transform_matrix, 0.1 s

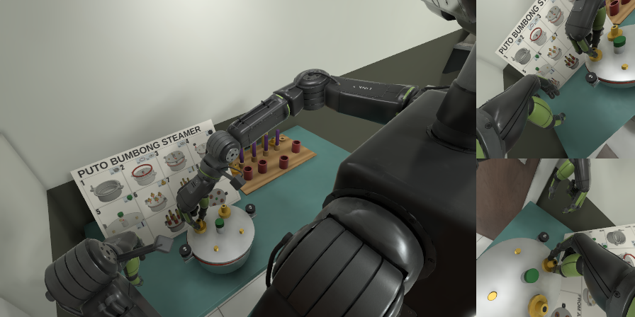R 404 193 941, 0 0 -100, 20 98 0, 0, tips 4 37 125, 26 55 126, 6 45 74, -10 41 65, -22 39 59. L 369 369 972, 0 0 -100, -93 36 0, 41, tips 15 -19 124, 23 -75 125, 6 -75 125, -10 -40 66, -22 -39 60. Base. Camera 11 356 1470, 61 -49 -62, -66 -75 -6
right matrix: -0.981 0.196 -0.004 0.404 0.196 0.981 0.000 0.193 0.004 0.000 -1.000 0.941; gripper: 0.000; thumb: 0.004 0.037 0.125; index: 0.026 0.055 0.126; middle: 0.006 0.045 0.074; ring: -0.010 0.041 0.065; little: -0.022 0.039 0.059
left matrix: -0.355 -0.935 0.001 0.369 -0.935 0.355 0.002 0.369 -0.002 -0.001 -1.000 0.972; gripper: 0.041; thumb: 0.015 -0.019 0.124; index: 0.023 -0.075 0.125; middle: 0.006 -0.075 0.125; ring: -0.010 -0.040 0.066; little: -0.022 -0.039 0.060
base: 0.000 0.000 0.000

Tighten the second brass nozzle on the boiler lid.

right matrix: -0.981 0.196 -0.004 0.404 0.196 0.981 0.000 0.193 0.004 -0.001 -1.000 0.941; thumb: 0.012 0.041 0.125; index: 0.022 0.052 0.124; little: -0.022 0.040 0.059
left matrix: -0.355 -0.935 0.002 0.369 -0.935 0.355 0.003 0.369 -0.003 -0.001 -1.000 0.972; index: 0.023 -0.074 0.125; little: -0.021 -0.039 0.060
